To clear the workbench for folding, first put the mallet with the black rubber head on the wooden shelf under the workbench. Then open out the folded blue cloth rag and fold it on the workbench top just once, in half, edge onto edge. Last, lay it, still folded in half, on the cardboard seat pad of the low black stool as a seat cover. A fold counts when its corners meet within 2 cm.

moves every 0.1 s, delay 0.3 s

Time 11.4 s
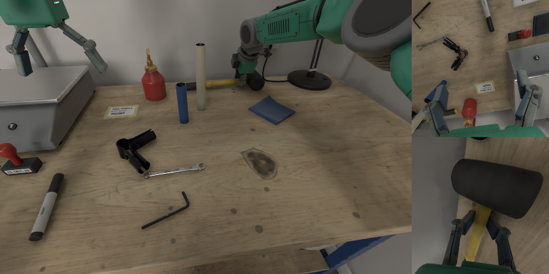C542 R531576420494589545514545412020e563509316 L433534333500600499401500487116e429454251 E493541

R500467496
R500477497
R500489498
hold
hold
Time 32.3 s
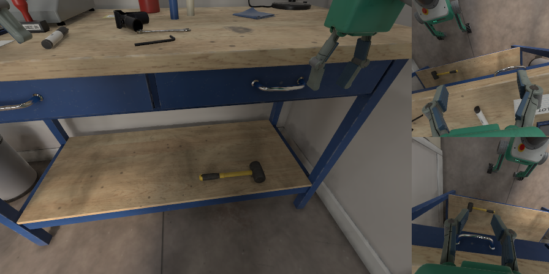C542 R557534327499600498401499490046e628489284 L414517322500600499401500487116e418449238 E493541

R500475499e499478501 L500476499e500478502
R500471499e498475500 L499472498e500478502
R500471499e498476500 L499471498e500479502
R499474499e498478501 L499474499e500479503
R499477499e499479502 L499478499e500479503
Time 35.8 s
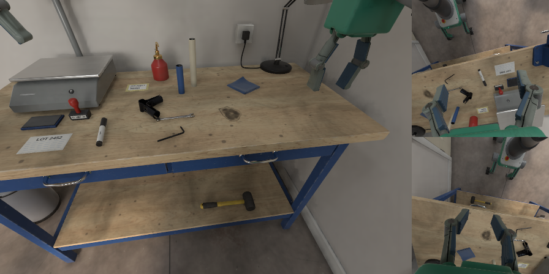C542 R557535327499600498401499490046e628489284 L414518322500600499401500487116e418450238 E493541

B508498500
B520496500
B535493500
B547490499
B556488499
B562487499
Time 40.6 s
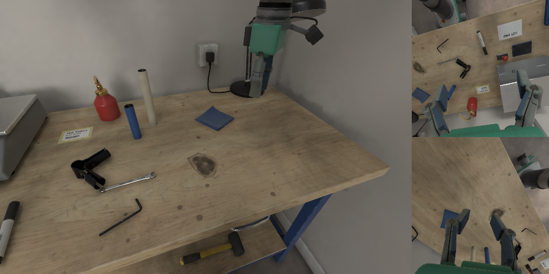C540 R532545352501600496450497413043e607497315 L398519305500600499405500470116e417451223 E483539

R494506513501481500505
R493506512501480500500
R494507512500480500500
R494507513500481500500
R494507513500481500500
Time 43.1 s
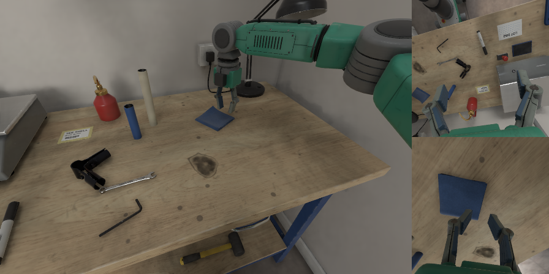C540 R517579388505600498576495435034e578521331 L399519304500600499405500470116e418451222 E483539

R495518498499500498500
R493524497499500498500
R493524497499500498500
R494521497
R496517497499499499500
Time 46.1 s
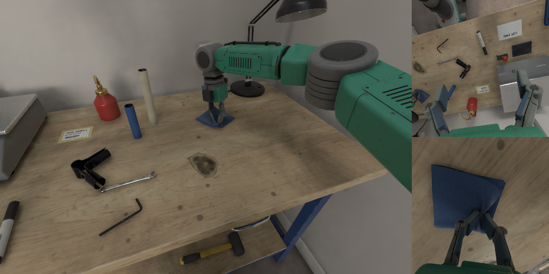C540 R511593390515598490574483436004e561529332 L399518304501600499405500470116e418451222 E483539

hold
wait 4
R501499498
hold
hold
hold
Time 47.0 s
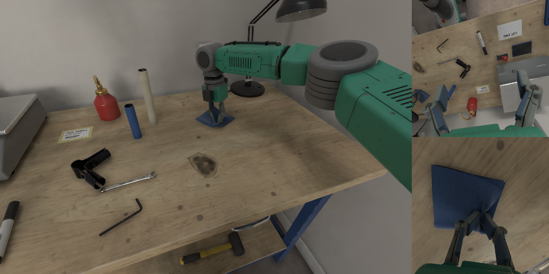C540 R511593390515598490574483436003e562529332 L399518304501600499405500470116e418451222 E483539

R501486499
R501474499
R501466499
R501470498
R500480498
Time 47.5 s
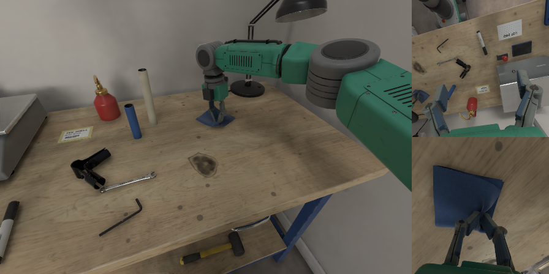C540 R511589390514598490574483436003e562527332 L399518304501600499405500470116e418451222 E483539

hold
hold
hold
hold
hold
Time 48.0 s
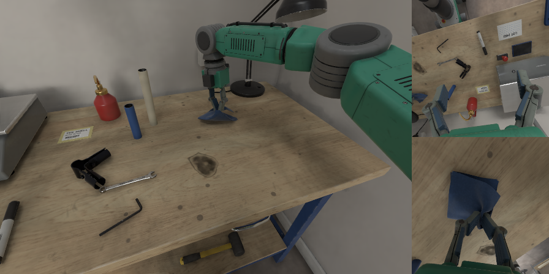C540 R511581390515598490574483436003e561522332 L399518304501600499405500470116e418451222 E483539

R502480496e499495499
R502460494e499485497
R502448492e498479496
R502450492e496481494
R503451493
R502451493
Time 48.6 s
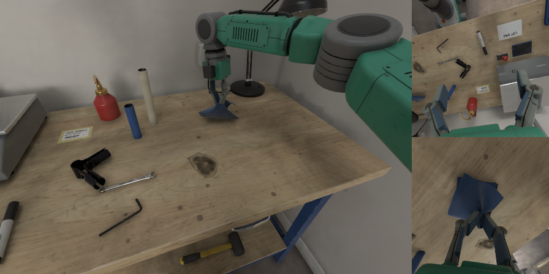C540 R511568388514599491574483436003e563517331 L399518304501600499405500470116e418451222 E483539

R500453488e491472490
R499458485501502499500e492470488
R499469486501509499500e495478490
R498481489501516499500
R498488491501519500500
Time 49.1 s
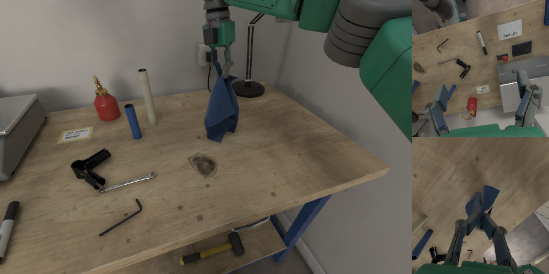C540 R512545384515598491574483435003e562503326 L399519304501600499405500470116e418451222 E483539

R498489491501520499500e496490494
R498488490501520499500
R497488489502520499500
R496489489502520499500
R496489489501520500500
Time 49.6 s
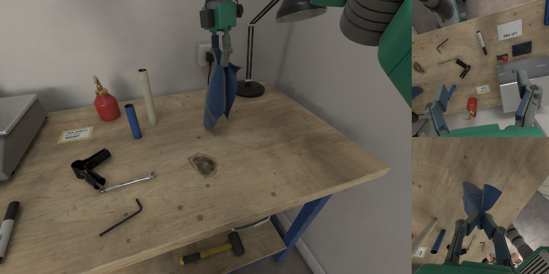C540 R511538379513598488549483415003e562496323 L399519304501600499405500470116e418451222 E483539

R496489488501520500500
R497489487502521499500
R497490487502521499500
R497490488501520499500
R497490488501520500500
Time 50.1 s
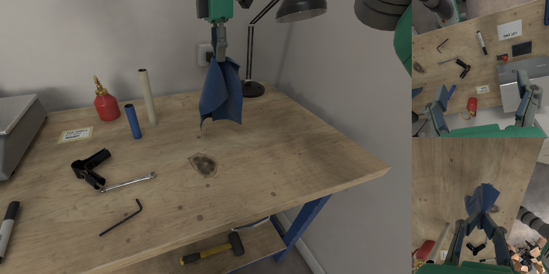C540 R509533375510599487519486403003e563492321 L399519304501600499405500470116e418451222 E483539

R496490488501520499500e500496497 L502499500501501500493
R496489488501520499500 L512502501506504499500
R497490488501519499500 L522507503511507497486e475501483
R497490488502519499500 L529508505515509496500e449507477
R496490487502520500500 L529508506517510496485e442513479
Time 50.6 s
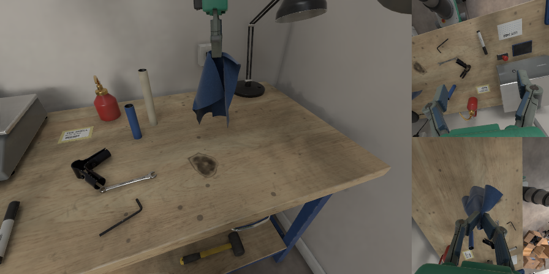C540 R507529369507599487483488402003e566487318 L399519305501600500404501471116e418451222 E483539

R494489487502520499500 L529508506517511496500e455514485
R496489488501520499500 L530508506517511496493e467512490
R497490488501520499500 L531507506517510496500e475510492
R498490489501520500500 L532507506517510496493e480508495
R497490489502520500500 L532508506516510496500
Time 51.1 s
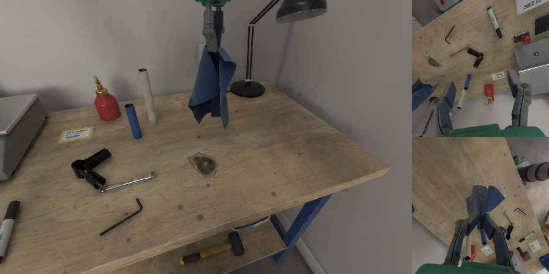C540 R504524362504599488447492415003e567481314 L415524309510596528401513492088e396455211 E483539

R497489488502520499500 L531508506516511496492
R497490488501520499500 L531508506516511496500
R496490488501520499500 L531508506517511496493
R497490488501520499500 L532508506517510495500
R497490488502520499500e499493492 L531509505516510496493
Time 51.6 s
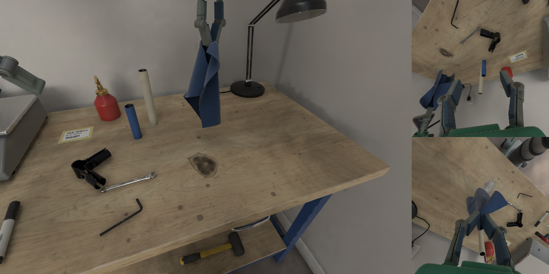C540 R502519357501599490421495439003e568476309 L430529313523583550403518514073e390457209 E483539

R497489488502520500500 L531509505516510496500
R497490488502520500500 L531509505516511496492
R497490488501520499500 L530508506516511496500
R497490488501520499500 L530509506517510496493
R497489488501520499500 L530509506517510496500
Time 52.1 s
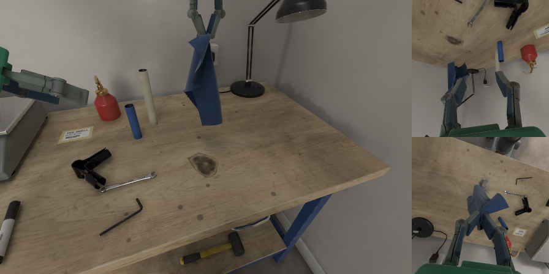C539 R500515351499600492404497471003e568470304 L446534317539564566409518537052e392457213 E483539

R498490488502520499500 L531509505516511496493
R497490488502520499500 L530508505516510496500
R496490488502520500500e496493491 L529509505517510496492
R497490488501520500500 L530509504517510497500
R498490489501520500500 L530508504516510497500
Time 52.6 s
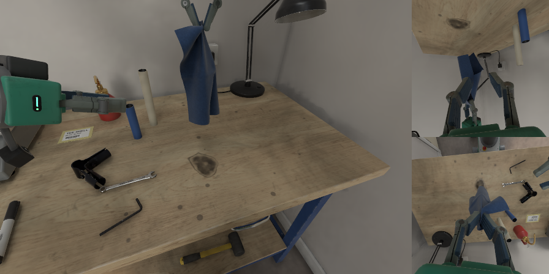C539 R498510345499600495400499507003e566465297 L462538320555541572418510557038e400457227 E483539

R498493492501513499500 L520504502510507497500
L508501500
hold
hold
hold
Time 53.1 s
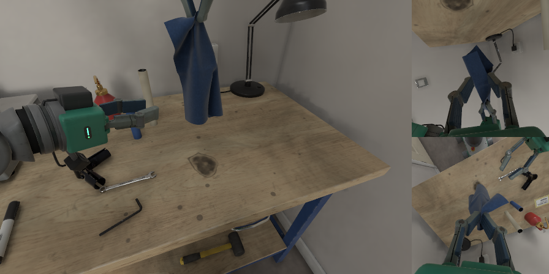C540 R496507341499600498405500532003e564462292 L473542322566523571427501568030e404462241 E483539

hold
L501499500
hold
hold
L501499499
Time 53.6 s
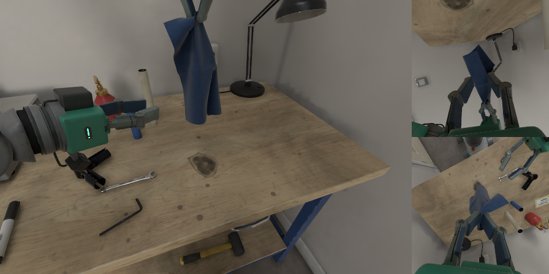C540 R496507341499600498405500532003e564462292 L473542322566523571427501568030e404462241 E483539

R501498498
hold
hold
E501492
E506473
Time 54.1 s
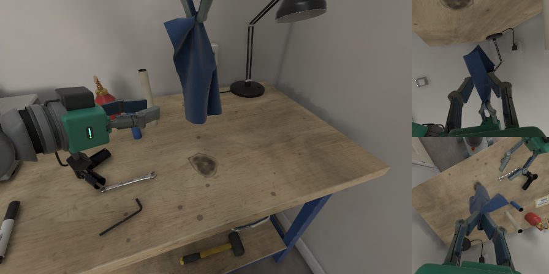C540 R496507341499600498405500532003e564462292 L473542323566523571427501568030e404462242 E483539

E510451
E512444
E509457
hold
hold
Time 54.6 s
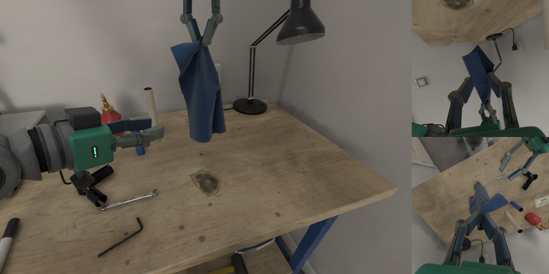C533 R499510340499600498406500534003e566464289 L475545322568523569428501570030e405465243 E484532

hold
hold
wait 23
R500499499500494500500 L499494499
R501499499500487500500 L498489499
R501498499500483500500 L498486499501500500500
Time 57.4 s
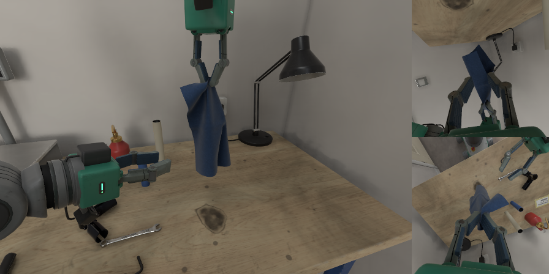C526 R502513339499600498407500536003e567467287 L478548322570523568430501572030e405468244 E486526

R501498499500483500500 L498486498
R501499499500483500500 L498486498
R500499499500483501500 L498487498
R500499498501483501500e504506508 L498486498
R501499498501483500500 L499486498
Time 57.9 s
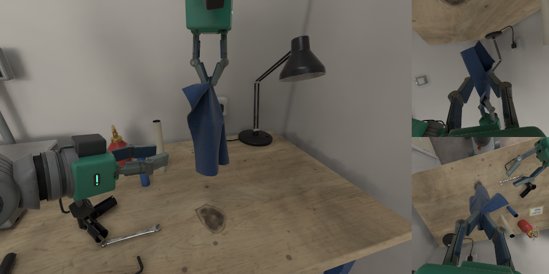C526 R502513339499600497401500514003e569468289 L477543321570523568430500572030e403466239 E486526

R501499498500483500500 L499486498
R500498499500484500500 L499487498
R500498499500490500500 L499492499
hold
hold
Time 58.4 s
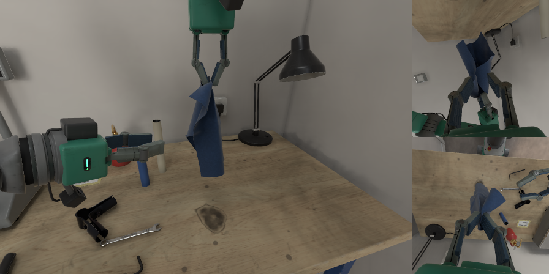C526 R502513339499600498401499483003e571470291 L476536321570523568430500572030e400464234 E486526

hold
hold
hold
hold
hold
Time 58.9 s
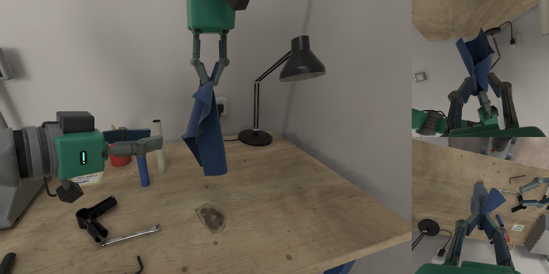C526 R502513339500600498403499477003e571470291 L476535321570523568430500572030e399464234 E486526

hold
hold
hold
hold
hold
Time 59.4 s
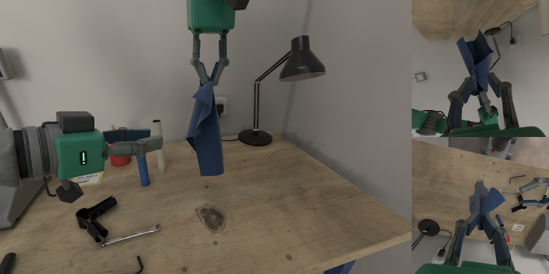C526 R502513339500600498403499477003e571470291 L476535321570523568430500572030e399464234 E486526

hold
hold
hold
hold
hold
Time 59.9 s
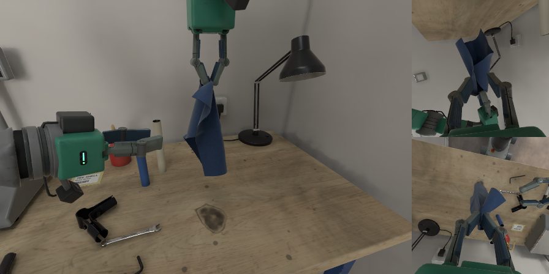C526 R502513339500600498403499477003e571470291 L476535321570523568430500572030e400464234 E486526

hold
hold
hold
hold
hold
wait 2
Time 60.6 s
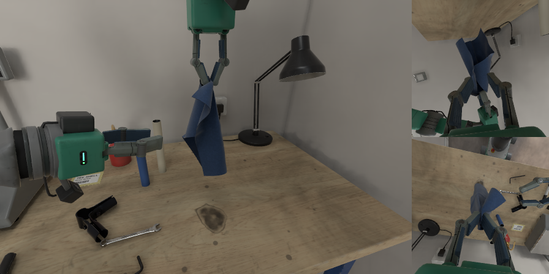C526 R502513339500600498403499477003e571470291 L476535321570523568430500572030e400464234 E486526

hold
L505506502500508500500e483515518
L509513506500516499500e466532533
L509518509500519499500e460544540
L509519509501519499500
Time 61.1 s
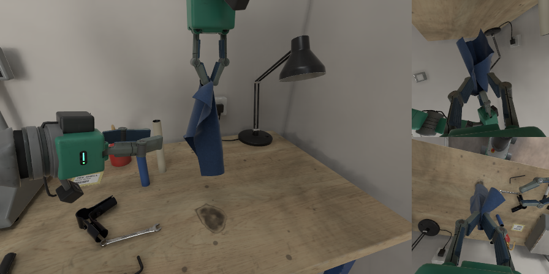C526 R502513339500600498403499477003e571470291 L476535321570523567431500572030e398466236 E486526

L510517508501519499500
L511517507501519499500
L511517507501519499500
L511518506501520499500
L511518506500520499500
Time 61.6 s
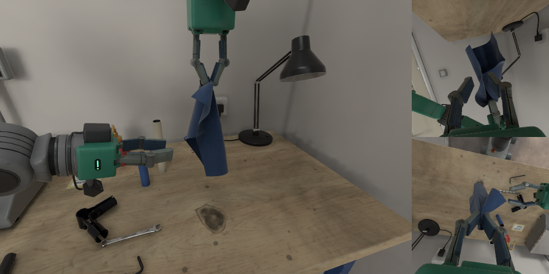C526 R502513339500600498403499477003e571470291 L481545326589521541458500591030e386485253 E486526

L511518507500520499500
L511517507501519499500
R501499499 L510516506501517499500e521526529
L507510503501511499500
hold
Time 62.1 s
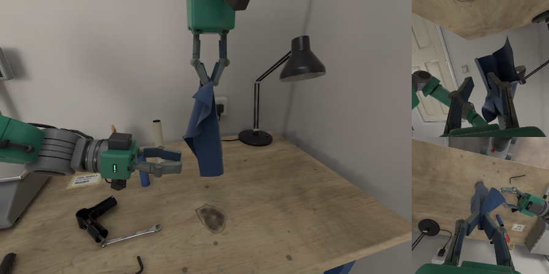C526 R502513339500600498403499477003e571470291 L486553329597519512488501599030e395491266 E486526

L500498499500501500500
hold
hold
hold
hold
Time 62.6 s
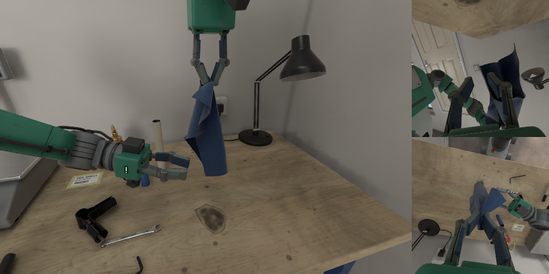C526 R502513339500600498403499477003e571470291 L488558331598518495505500600030e401497273 E486526

hold
hold
hold
hold
L508500498
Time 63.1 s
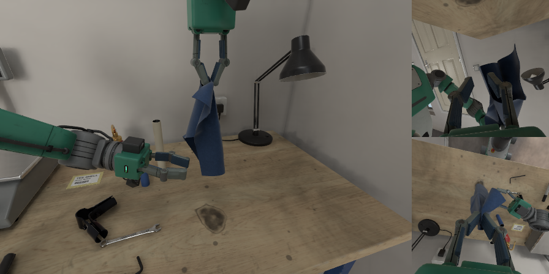C526 R502513339500600498403499477003e571470291 L488558331598518495505500600030e401497273 E486526

L516501497
L522502496
L522502497
L521503498
L519502498
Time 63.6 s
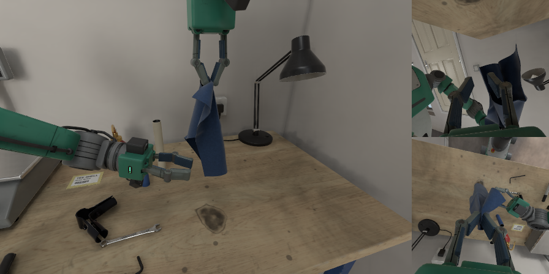C526 R502513339500600498403499477003e571470291 L491559331598518495505500600030e403497274 E486526

L512500498
hold
hold
L499499498500499500470
hold
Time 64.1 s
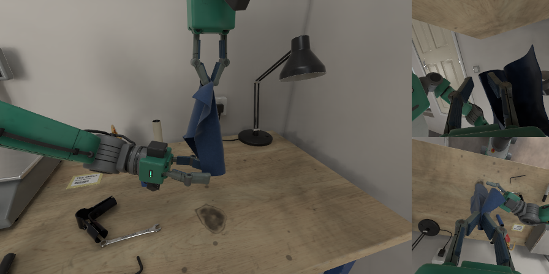C526 R502513339500600498403499477003e571470291 L501560330598518495505500600030e408498276 E486526

hold
L500498499
hold
hold
hold
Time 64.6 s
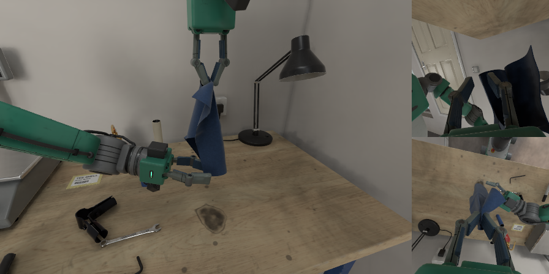C526 R502513339500600498403499477003e571470291 L501560330598518496504500600012e408498276 E486526

hold
hold
hold
hold
hold
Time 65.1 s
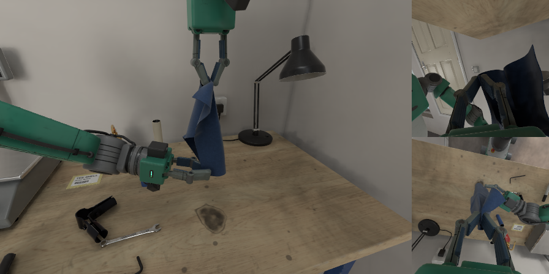C526 R502513339500600498403499477003e571470291 L501560330598518496504500600003e408498276 E486526

hold
hold
hold
L499498498
hold
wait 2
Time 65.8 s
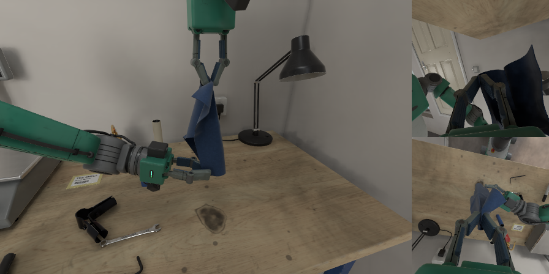C526 R502513339500600498403499477003e571470291 L501560330598518496504500600003e408498276 E486526

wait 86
R503499503500500501500 L498498500500493501500e491499496
R507499507499500502500 L495497501499485503500
R509500510498500502500 L493496501499481504500
R509501510499499502500 L492495500499481504500
R510502510499500502500 L492495501499481504500e477497488
